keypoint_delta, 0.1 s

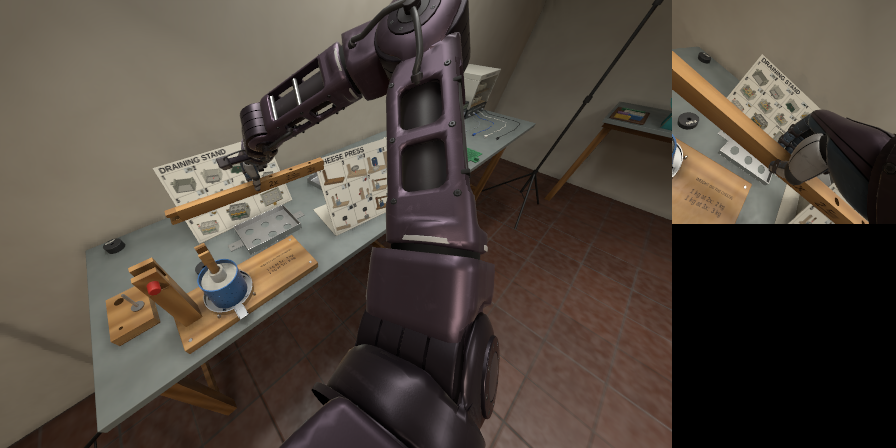R -202 324 467, -5 100 5, -59 -7 80, 11, tips 13 26 104, 19 50 105, 4 50 105, -9 36 47, -18 35 43. Base. Head -55 45. Camera 669, 0 71 71, 100 0 0

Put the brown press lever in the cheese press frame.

R501500501492499509506501491t504537480i498476488m500487494r500500500l500500500 B506528485
